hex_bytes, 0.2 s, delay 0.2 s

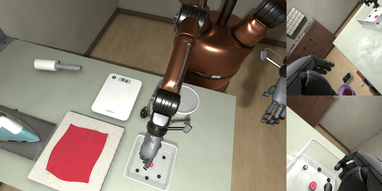R 39 638 157, 4 99 -12, -51 -8 -86, 19, tips 14 17 90, 14 61 91, 5 36 62, -9 34 55. L 400 512 289, 0 100 0, 31 0 95, 81, tips 13 10 103, 18 -89 104, 3 -89 105, -11 -90 102. Camera 1463, 1 84 54, 100 -1 0

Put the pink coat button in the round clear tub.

7F87FF84580E7F9800C25800800800800800800800800800800800800800800800800800800000800800800800800800800800800800800800
